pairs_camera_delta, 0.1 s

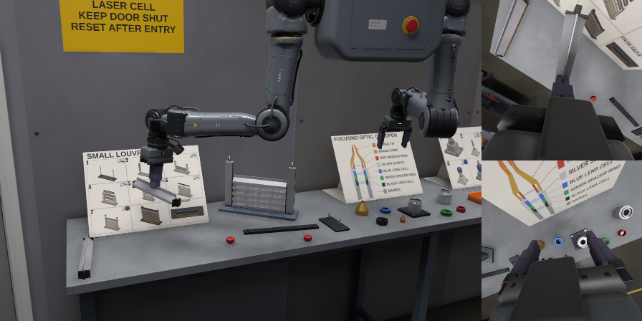R 612 -65 1728, -2 85 52, 99 -5 12, 94. L -276 76 1375, -11 97 21, 68 -8 72, 1. Base. Camera 643, 2 -97 -26

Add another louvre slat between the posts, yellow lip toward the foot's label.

R: position x=+0 y=+0 z=+0 | L: position x=+40 y=-24 z=+26 rotation rx=+0.4 ry=-5.4 rz=-0.9 grip=-1 | base forward=+0 left=+0 turn_left=+0.0
